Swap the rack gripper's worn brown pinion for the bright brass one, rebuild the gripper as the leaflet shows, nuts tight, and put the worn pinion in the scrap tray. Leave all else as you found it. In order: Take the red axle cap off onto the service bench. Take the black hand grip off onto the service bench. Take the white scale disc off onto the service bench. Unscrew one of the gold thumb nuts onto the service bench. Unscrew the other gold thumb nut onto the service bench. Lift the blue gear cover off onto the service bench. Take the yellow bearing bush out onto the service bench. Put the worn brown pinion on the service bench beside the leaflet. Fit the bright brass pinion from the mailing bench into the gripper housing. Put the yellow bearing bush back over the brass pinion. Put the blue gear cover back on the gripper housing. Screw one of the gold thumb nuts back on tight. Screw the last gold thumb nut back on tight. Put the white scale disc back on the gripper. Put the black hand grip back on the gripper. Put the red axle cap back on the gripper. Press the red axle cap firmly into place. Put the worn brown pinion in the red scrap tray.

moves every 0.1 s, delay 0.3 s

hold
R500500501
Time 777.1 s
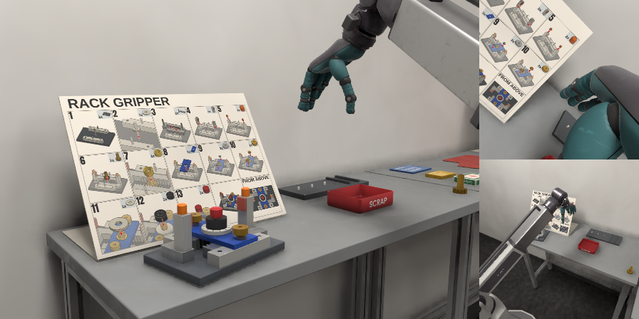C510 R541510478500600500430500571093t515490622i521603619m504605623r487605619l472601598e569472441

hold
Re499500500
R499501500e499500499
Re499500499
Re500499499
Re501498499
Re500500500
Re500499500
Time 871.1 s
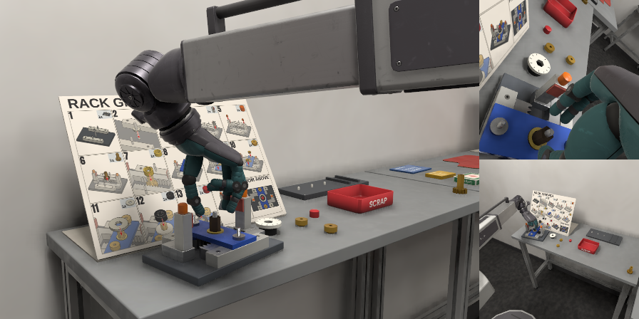C510 R487548428500600500587500549036t515522622i524573623m506573623r492531578l482532570e486495398

R501505501
hold
hold
hold
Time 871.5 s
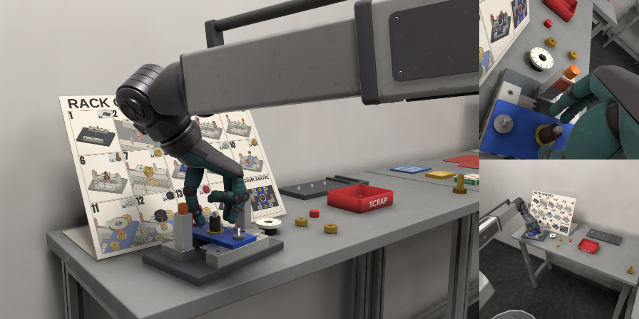C510 R487552428500600500588500548036t515522622i524573623m506573623r492531578l482532570e485499398

Rt500503500i500496500m500496500
Rt500505500i500494500m500495500
Ri500494500m500495500
R500500501500499500500t500504500i500494500m500495500
Rt500504500i500494500m500495500
R500500501500499500500i500494499m500495500
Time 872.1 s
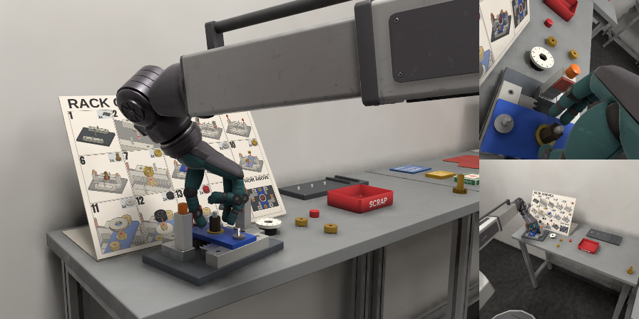C510 R487553428500600500588500548031t515524622i524570623m506570623r492531578l482532570e485499398

R500500501500499500500t500504500i500494499m500495500
R500500501500498500500t500504500m500495500
R501500501500497500500t500504500m500495500
R501500501500495500500t500504500i500497499m500495500
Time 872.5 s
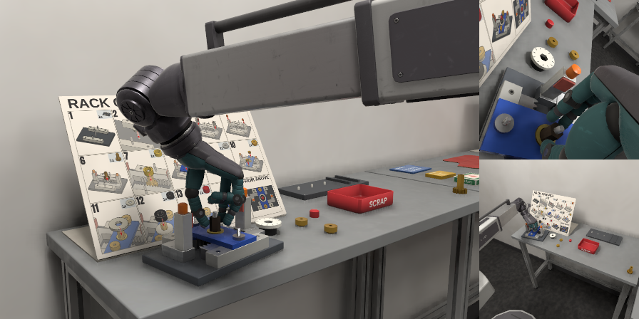C510 R487553429500600500587500549019t515529622i524562623m506564623r492531578l482532570e486499398

R501500501500489500500t500499500i500495499
R501500501500483500500t500502499i499500500m500499499
R500500500500483501500t501513496i499497499m500495497r500500498l500500499
R500500500500487501500t502523491i498492498m500491495r500499496l501499497
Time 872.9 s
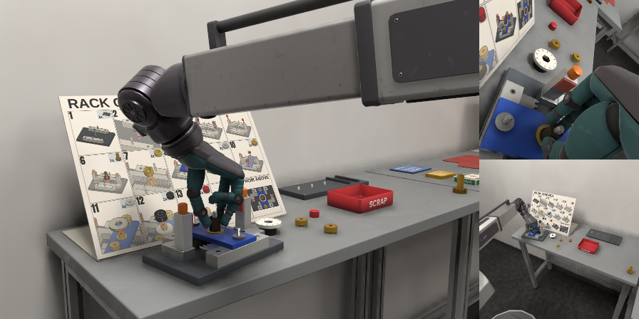C510 R487553429500600500585500553012t515532622i524559622m506559623r492531578l482532570e486499397

R500500500500489500500t502523490i498489496m500489494l502499496
R500500501500491500500t501518493i498491498m499490496r500499496l502500496
R500500501500494500500t500517493r500499496l502500496
Rt499517493r500499496l501499496
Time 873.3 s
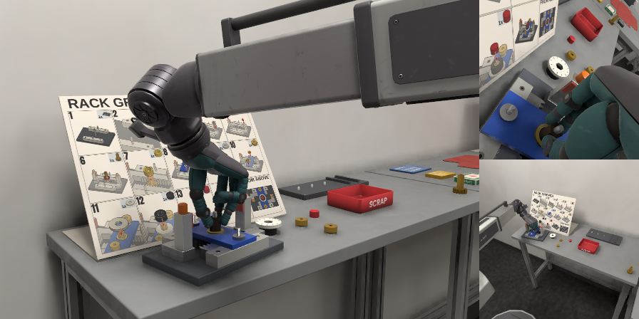C510 R487553428500600500571500570009t516534622i524558622m506558623r492531577l482532569e491499393

Rr500499496l501499496
Rm501492496r500499496l500499496
Rt499520491i498490497m501490495r500499496
R500500501500498500500t500524489i498488496m500488494r500499496l500500498
